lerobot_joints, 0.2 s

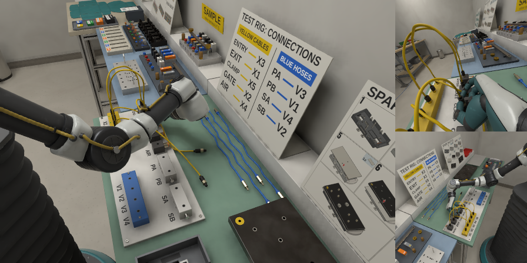R joints 25 26 67 81 -85 -19, 481 -241 903, -34 68 -65, 90 44 -1, 2, tips 18 35 106, 19 58 107, 6 46 62, -10 44 56, -22 42 51. Torso joints 446. Base. Camera -166 -668 1480, 72 27 -64, 35 -94 0
{"j1.pos": 24.8, "j2.pos": 26.2, "j3.pos": 66.7, "j4.pos": 81.5, "j5.pos": -84.6, "j6.pos": -19.2, "grip.pos": 2, "thumb_x.pos": 18.4, "thumb_y.pos": 34.6, "thumb_z.pos": 106.0, "index_x.pos": 18.8, "index_y.pos": 58.2, "index_z.pos": 107.4, "middle_x.pos": 6.4, "middle_y.pos": 45.7, "middle_z.pos": 62.4, "ring_x.pos": -9.8, "ring_y.pos": 43.5, "ring_z.pos": 55.8, "little_x.pos": -22.4, "little_y.pos": 42.4, "little_z.pos": 50.7, "t1.pos": 445.9, "forward.pos": 0.0, "left.pos": 0.0, "turn_left.pos": 0.0}

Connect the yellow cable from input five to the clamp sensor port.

{"j1.pos": 25.0, "j2.pos": 26.4, "j3.pos": 65.8, "j4.pos": 81.8, "j5.pos": -84.5, "j6.pos": -20.0, "grip.pos": 0, "thumb_x.pos": 20.0, "thumb_y.pos": 55.4, "thumb_z.pos": 93.9, "index_x.pos": 23.0, "index_y.pos": 38.0, "index_z.pos": 92.4, "middle_x.pos": 6.5, "middle_y.pos": 45.4, "middle_z.pos": 61.7, "ring_x.pos": -10.0, "ring_y.pos": 43.0, "ring_z.pos": 55.5, "little_x.pos": -21.7, "little_y.pos": 42.4, "little_z.pos": 50.0, "t1.pos": 445.8, "forward.pos": -0.1, "left.pos": -0.2, "turn_left.pos": 0.0}
